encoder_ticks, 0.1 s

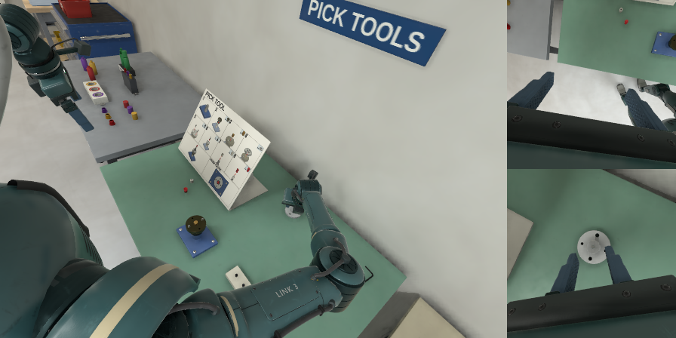R joints 67 43 -84 62 -107 48 14, 642 -326 56, 44 8 -89, 16 -99 -1, 42. L joints 117 63 -88 122 98 -97 -155, 404 254 379, 30 2 -95, -54 -82 -19, 110. Torso joints 496. Base. Camera 29 -320 747, 71 20 -68, 37 -92 11
2810,2532,1095,2756,834,2590,2212,42,3377,2764,1043,3433,3167,940,281,110,496,0,0,2048

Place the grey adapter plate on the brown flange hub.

2808,2525,1098,2740,838,2585,2200,42,3377,2764,1043,3433,3167,940,281,110,496,0,0,2048
